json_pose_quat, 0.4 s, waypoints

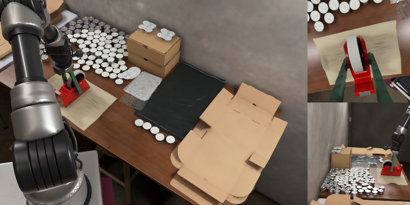R 616 -28 59, 9 -8 -99, -72 -69 -1, 59. Camera -337 -128 1042, 63 -18 -76, -20 -98 7
{"arm": {"position": [0.616, -0.028, 0.059], "rotation": [0.019, 0.918, -0.393, 0.058], "gripper": 0.059}}

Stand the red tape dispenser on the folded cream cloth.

{"arm": {"position": [0.616, -0.028, 0.057], "rotation": [0.019, 0.918, -0.393, 0.057], "gripper": 0.050}}
